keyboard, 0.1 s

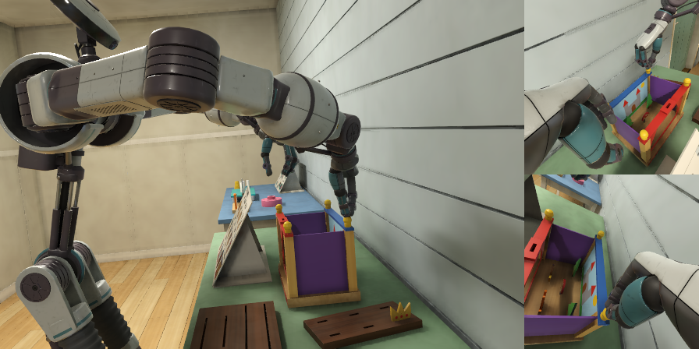R 204 238 1110, 0 100 0, 38 0 92, 0, tips 19 53 152, 26 65 154, 6 62 152. L 40 150 1443, -12 96 -27, -91 0 41, 38, tips 21 -29 153, 30 -87 154, 6 -87 155. Base. Camera 1252, -1 11 99, 100 9 0

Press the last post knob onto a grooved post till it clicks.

-
